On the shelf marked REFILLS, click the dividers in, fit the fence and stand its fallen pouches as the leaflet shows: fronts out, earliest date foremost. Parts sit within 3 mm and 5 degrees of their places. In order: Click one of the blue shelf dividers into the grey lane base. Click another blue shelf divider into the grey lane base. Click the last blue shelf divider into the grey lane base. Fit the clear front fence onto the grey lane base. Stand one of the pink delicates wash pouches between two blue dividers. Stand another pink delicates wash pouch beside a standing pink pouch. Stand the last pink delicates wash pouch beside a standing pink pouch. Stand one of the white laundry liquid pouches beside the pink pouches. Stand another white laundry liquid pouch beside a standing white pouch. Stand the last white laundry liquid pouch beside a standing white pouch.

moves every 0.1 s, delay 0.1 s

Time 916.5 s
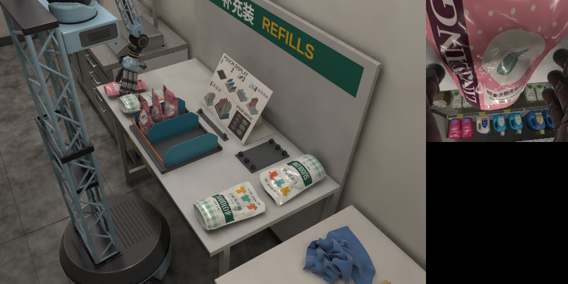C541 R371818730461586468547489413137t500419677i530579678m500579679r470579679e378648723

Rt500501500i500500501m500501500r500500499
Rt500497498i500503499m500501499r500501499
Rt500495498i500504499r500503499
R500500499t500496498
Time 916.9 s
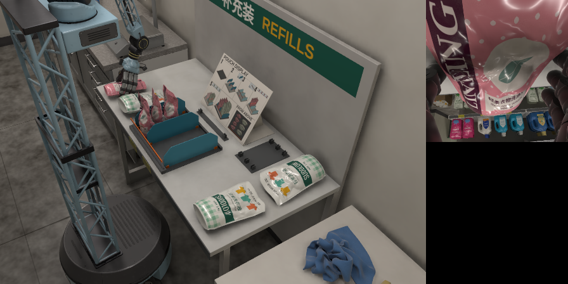C541 R371820731460586468547489412136t500420677i530578678m500579679r470578678e379650723

Rt500502500i500498500m500499500r500498500
Rt500506500i500494500m500496500r500494500
R500499500t500509500i500491500m500492500r500491500
Rt500511500i500490500m500490500r500490500
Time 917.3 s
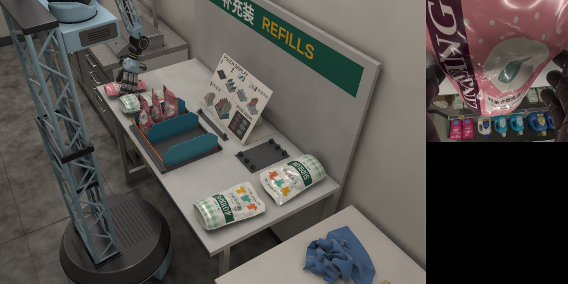C541 R371820730461586468547489412131t500422676i530575678m500577678r470575678e379650723

Ri500490500m500489500r500489500
Rt500506500i500489500m500489500r500489500
Rt500506500i500489500m500489500r500489500
Rt500507500i500489500m500489500r500489500
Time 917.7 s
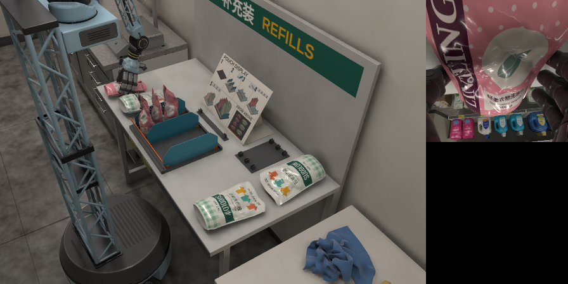C541 R370820731461586468547489412109t500431676i530563678m500563678r470561678e379650723

Rt500508500i500488500m500488500r500489500
Rt500510500i500488500m500488500r500489500
Rt500511500i500488500m500488500r500488500
Rt500511500i500488500m500488500r500495500
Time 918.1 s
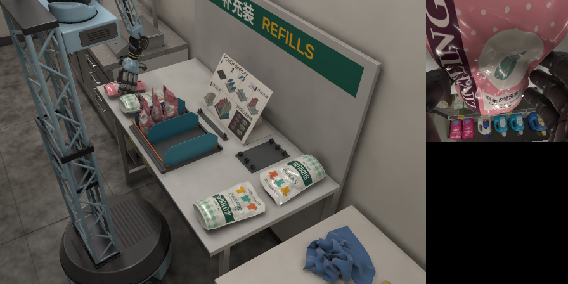C541 R371820730461586468547489412093t500437676i530552678m500553678r470549678e379650723

Rt500498500i500499500m500488500r500495500
Ri500502500m500495500r500495500
Rm500500499
R500499500t500505500i500499500m500499500r500500499
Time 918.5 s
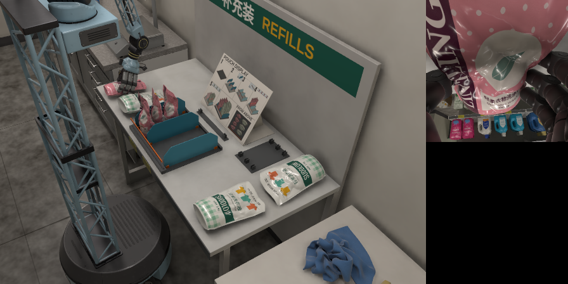C541 R371820730461586468547489412089t500436676i530552678m500548678r470545678e378650723

Rt500515500i500494499m500493499r500496499
Rt500524499i500489499m500488499r500491499
R500499500t500527498i500487499m500485498r500488498
Rt500524497i500486499m500485498r500487498
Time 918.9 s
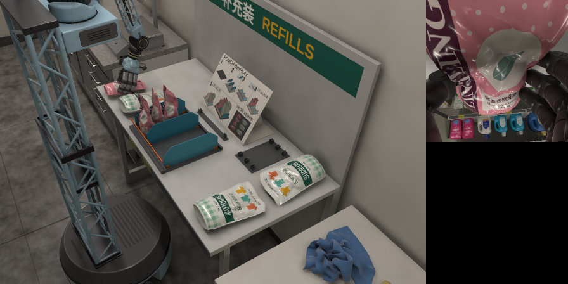C541 R370820730461586468547489412076t500447676i530548678m500545678r470542678e379650723

R500498500t500522497i500485499m500484498r500486498
Rt500521496i500484498m500484498r500485498
Rt500520496i500485498m500485498r500486498
Rt500515498r500488499
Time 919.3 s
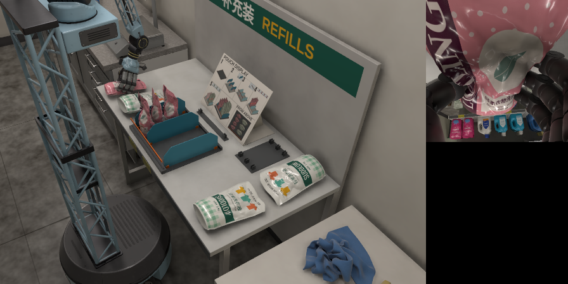C541 R370819730461586468547489412055t500458675i530537677m500536677r470533677e378649723

Rt500509499i500493499m500490499r500491499
Rt500506500i500495500m500492500r500493500
Rt500504500i500497500m500493500r500495500
Rt500503500i500497500m500494499
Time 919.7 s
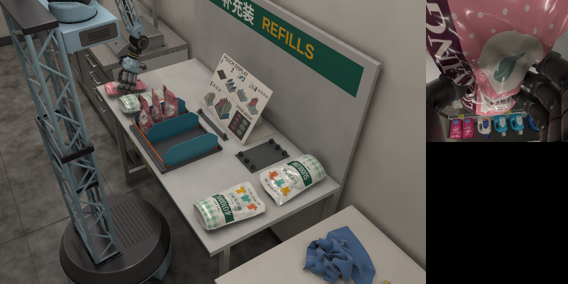C541 R370819730461586468547489412054t500457675i530536678m500535678r470532678e379649723

Rt500503500i500497500m500494499r500495499
Rt500504500m500495499r500496499
Rt500504500i500497500
hold
Ri500497499r500496499
Rt500505499m500495499
hold
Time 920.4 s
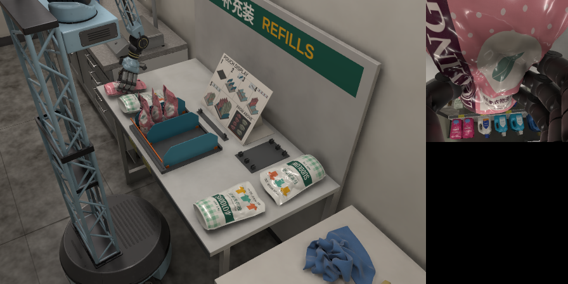C541 R371819730461586468547489412062t500451676i530538679m500536679r470533679e379649723

Rr500496499
hold
Rt500508500i500496499m500493499r500495499
Ri500495499
Rt500509499
R500499501t500508499
R501497502t500507499i500496499m500494499
R503494503t500506500r500496499
R505489505t500505500i500497500
R507483507501499498500
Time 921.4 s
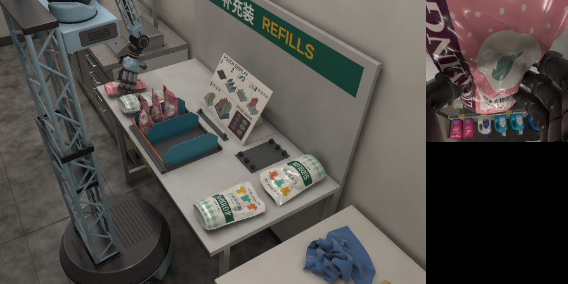C541 R371818731461586468547489412062t500452676i530538678m500536679r470533679e379648723

R507476511506495490500
R507470513512490481500t500508499i500496499r500495499
R508468515517487475500i500495499m500493499
R510469515519486472500
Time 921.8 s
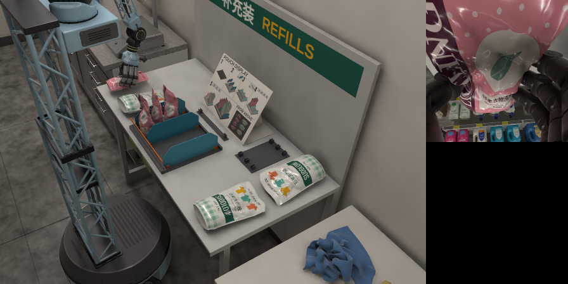C541 R374811735474593473551490415063t500451676i530538679m500536679r470533678e371636725

R513473517520485473500
R515476520521485474500i500497499m500494499r500496499
R518481520521487476500t500506500
R519485520520488479500m500495499
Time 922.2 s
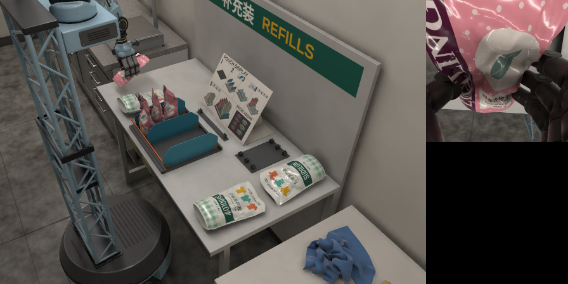C541 R380800743512599498563491423062t500451676i530537679m500536679r470533678e349620722

R520489519520488480500e483505496
R518493518523487481500e470520493
R514498516525486481500t500509499i500496499m500494499e457537489
R509502512526486483500t500510499m500493499r500495499
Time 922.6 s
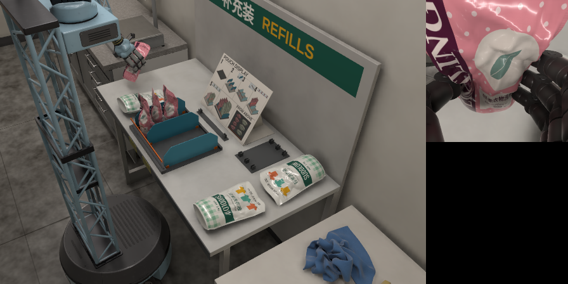C541 R389796752536589528573491432063t500450676i530538678m500536679r470533678e341621720

R508506509526487484500e462561485
R507510504526488485500t500509499e472568485
R505513502526490486500t500507500m500494499r500496500e493570489
R503512499523493489500m500495499e508560494
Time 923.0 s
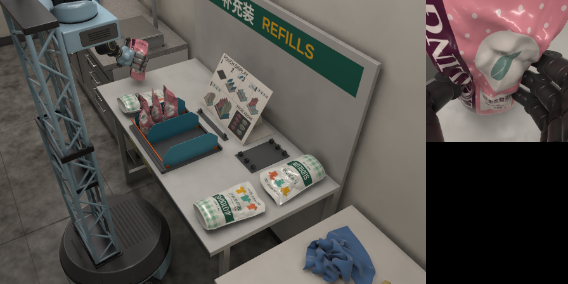C541 R393798757545565561583494445061t500451676i530537678m500536679r470532678e327642716

R503506499514497493500t500506500i500497500e517535500
Rr500497499e523512506
Rt500506499e529499510
Ri500497499e536497512
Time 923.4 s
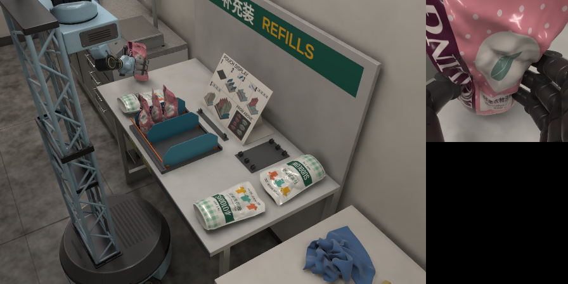C541 R394800758548546575586496448062t500451676i530538679m500536679r470533679e332656715

Rm500495499e548494516
Re557492519
Re573491523
R503498501501500501500t500508499r500496499e571493519
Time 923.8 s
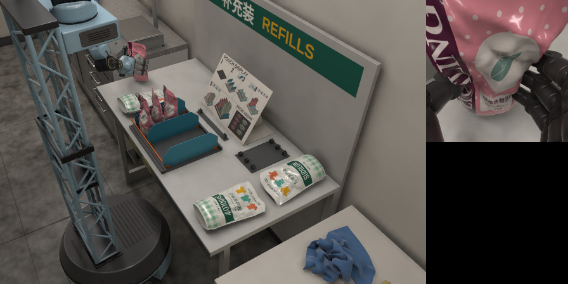C541 R393801757547546575586495449063t500450676i530538679m500536679r470533679e336656717

Rt500509499i500496499m500494498r500495499e555498512
Re542500507
Rt500508500m500494499e538501505
Rr500496499e540501504
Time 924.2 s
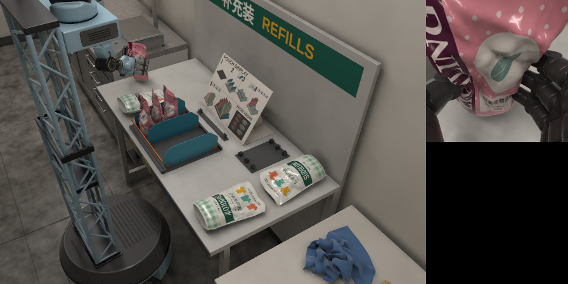C541 R393800758547546575586496449062t500451676i530537678m500536679r470533678e356654721

Rt500506500i500497500e533502502
Re533503501
Rm500495499r500497499e532504500
Ri500497499e532504499
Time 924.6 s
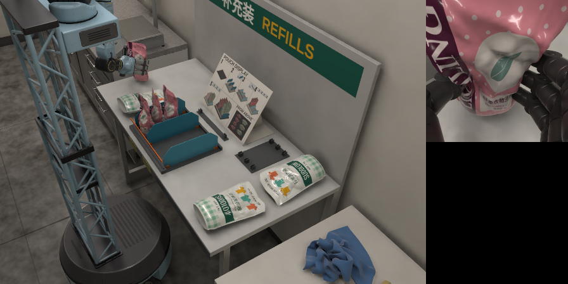C541 R394800757548546575586496448062t500451676i530538679m500536679r470533678e371654722

Rt500506500r500497500e532505498
R500501500502499499500e523511497
R500507500506499498500t500507499i500496499m500494499r500496499
R500511500507499498500t500509499m500493499r500495499
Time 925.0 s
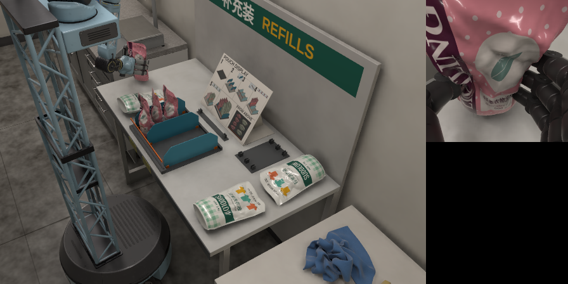C541 R394801758548545576586496448063t500450676i530538679m500537679r470533679e383657721

R500510499t500510499i500495499r500495499
R500506499t500509499
Rt500507499i500496499
R500501499i500497499m500494499
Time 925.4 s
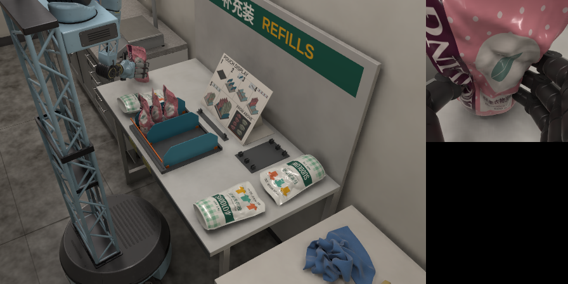C541 R394805758548539578586497449061t500452676i530537679m500536679r470533678e382664720

Rt500506500r500496500
Rt500505500m500495499
Rr500497500
R499501499t500502501i500501501m500499501r500501501
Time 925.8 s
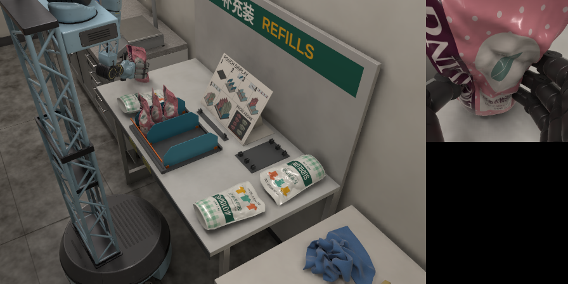C541 R394805758548540578586497449062t500451676i530537678m500536679r470533679e382665719

R497501496t500486504i500520504m500517503r500521504
R496500493t500469503i500542502m500539502r500546502
R496500492t500464500i500545498m500543499r500550498
R497500494t500472496i500531495m500532496r500534495
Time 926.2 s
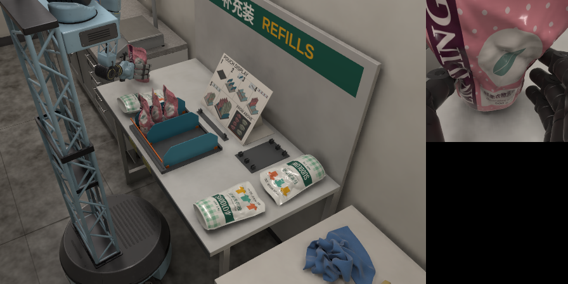C541 R393805756548540578586498449111t500430680i530568683m500564683r470566683e382665719

Rt500486497i500515496m500519496r500516496e505502499
R499499500t500491497r500506498
R500500501t500495498m500504499e506502499
R498500501t500498499e502501500
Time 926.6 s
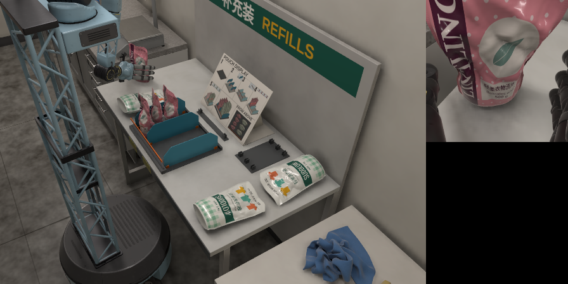C541 R392805755548540578586497449152t500408677i530591678m500591678r470590679e383666719

Re501501500
R499499500
R499499500
hold
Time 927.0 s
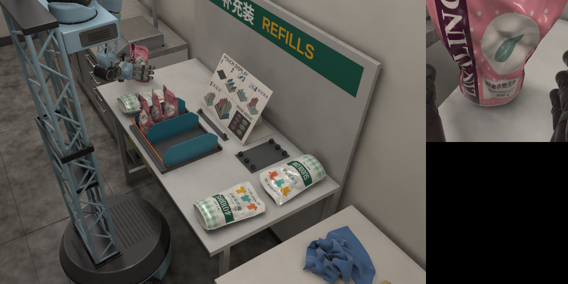C541 R391805755548539578586497449152t500407676i530591678m500591678r470590678e383666719

R499499501
R499499499
R497498497
R495498492
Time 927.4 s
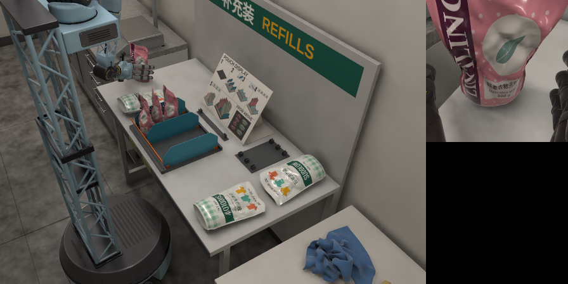C541 R391805755548540578586497449152t500407676i530591678m500591678r470590678e383666719

R493496488
R491494483
R489488479
R488484478
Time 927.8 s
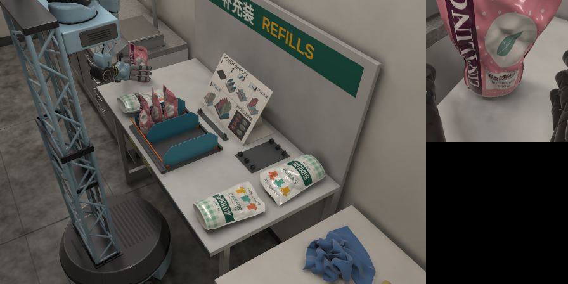C541 R388803750548540578586497449152t500407676i530591678m500591678r470590678e382665719

R488482479
R490485483
R494489488
R497494493500500499500
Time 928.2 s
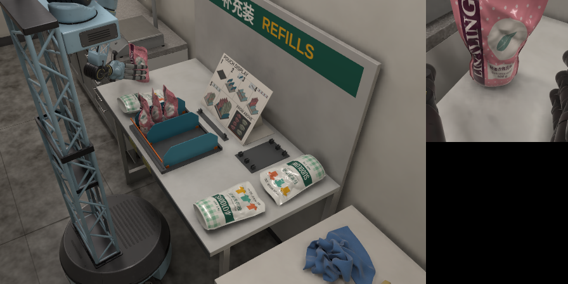C541 R383796742547540578586498449152t500407676i530591678m500591678r470590678e381662720

hold
hold
hold
hold
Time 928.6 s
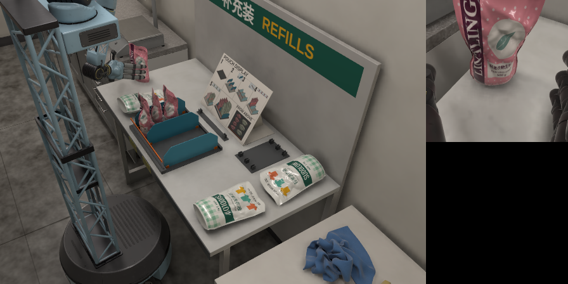C541 R382795741548540578586497449152t500407676i530591678m500591678r470590678e381662720

hold
Ri500505498r500506497
Ri500516492r500517491
Ri500522487r500524486
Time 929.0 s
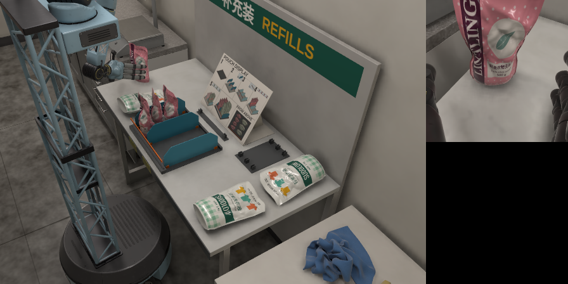C541 R382795741548540578586497449152t500407676i530594677m500591678r470594677e381662720

Ri500519488r500522486
Ri500516489r500515489
Ri500510493r500510493
Ri500508494r500506495
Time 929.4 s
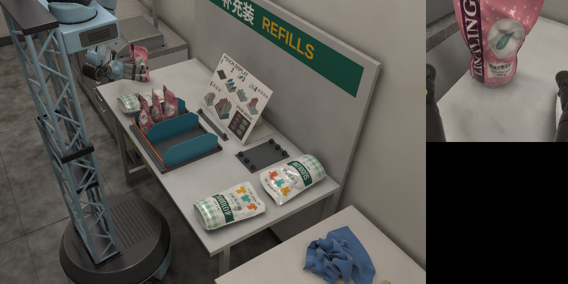C541 R382795741548540578586497449152t500407676i530618662m500591678r470619661e381662720

Ri500506496r500504497
hold
R500499500t500502500m500498500
R501496500498498499500t500506500m500494500
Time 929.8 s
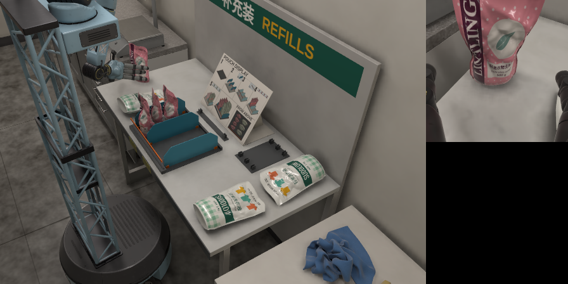C541 R382795741548540578586497449152t500407676i530625657m500590678r470624658e381662720

R502491500495496498500t500509500m500492500
R503483500490493497500t500510499m500491499e498465507
R504476501485491496500t500510499m500490499e504450509
R504469502480487495500t500509499m500490499e527437507
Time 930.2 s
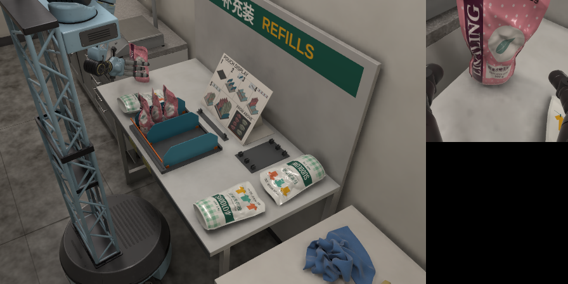C541 R383791741544545578589490456138t500418676i530624658m500579678r470625657e380655722

R506465501477483493500t500507500m500490500e551433501
R508461501477481493500t500506500m500490500
R508462501477479493500t500506500m500489500e564432486
R505464504477478493500t500507500m500489500e572436479
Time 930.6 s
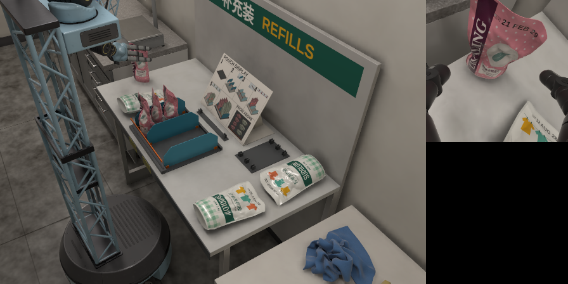C541 R385777741532564570594472483116t500427676i530624658m500566678r470625657e393629723

R507465507477476493500t500508500m500489500e568436474
R509467510478475494500t500508500m500489500e530430479
R505478509479476495500t500509500m500489500
R503481514479475495500t500509500m500489500
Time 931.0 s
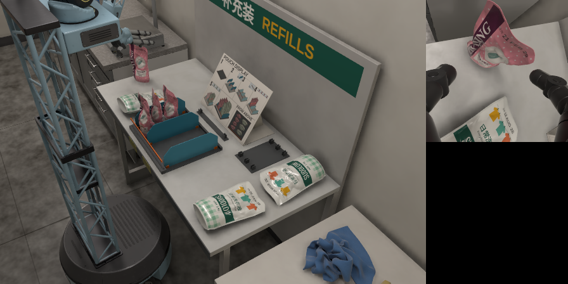C541 R388766743519581555590463524094t500435676i530624658m500553678r470625657e413604715

R506486516479475495500t500509499m500489500
R509489518480475495500t500509499m500488500
R507491519480475496500t500509500m500489500
R505494522480475497500t500510500m500495500
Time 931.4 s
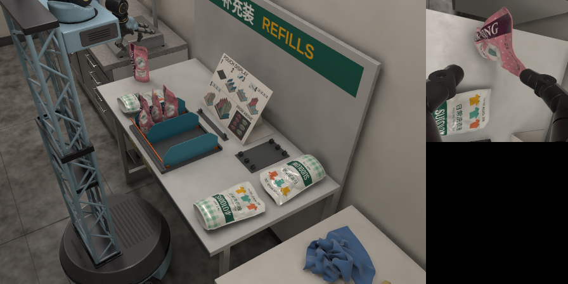C541 R390761749509593536572469562070t500445675i530624658m500539678r470625657e402584712

R505496525481475497500t500511500m500496500
R507499524481474498500t500511500m500498500
R507502523482476499500t500512500
R506514521485481499500t500503500i500500499m500494499r500499500
